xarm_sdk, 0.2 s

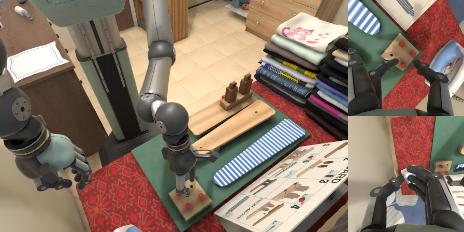R 585 -172 294, 0 1 -100, -16 99 1, 6, tips 0 -13 145, 23 11 146, 0 11 146, -23 11 146. L 644 86 126, 32 2 -95, 71 -67 23, 33, tips 0 26 145, 23 -101 131, 0 -25 147, -23 -100 131. Camera 868 -22 730, -61 22 -76, 41 91 -6
right.set_servo_cartesian([584.6, -172.3, 293.8, 179.7, -0.1, -171.0])
right.set_gripper_position(38)
right.move_thumb(0.0, -12.8, 144.7)
right.move_index(23.0, 10.6, 146.1)
right.move_middle(0.0, 10.6, 146.1)
right.move_ring(-23.0, 10.6, 146.1)
left.set_servo_cartesian([643.5, 85.5, 125.5, 166.6, -13.0, 49.6])
left.set_gripper_position(220)
left.move_thumb(0.0, 25.9, 145.1)
left.move_index(23.0, -100.7, 131.0)
left.move_middle(0.0, -24.5, 146.7)
left.move_ring(-23.0, -100.5, 131.1)

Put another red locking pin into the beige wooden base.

right.set_servo_cartesian([584.7, -172.2, 293.7, 179.7, -0.1, -171.0])
right.set_gripper_position(40)
right.move_thumb(0.0, -12.7, 144.8)
right.move_index(23.0, 10.9, 146.2)
right.move_middle(0.0, 10.9, 146.2)
right.move_ring(-23.0, 10.9, 146.2)
left.set_servo_cartesian([656.8, 76.2, 120.0, 170.8, -8.3, 50.8])
left.set_gripper_position(224)
left.move_thumb(0.0, 26.6, 145.1)
left.move_index(23.0, -103.6, 128.0)
left.move_middle(0.0, -24.6, 146.6)
left.move_ring(-23.0, -103.5, 128.1)
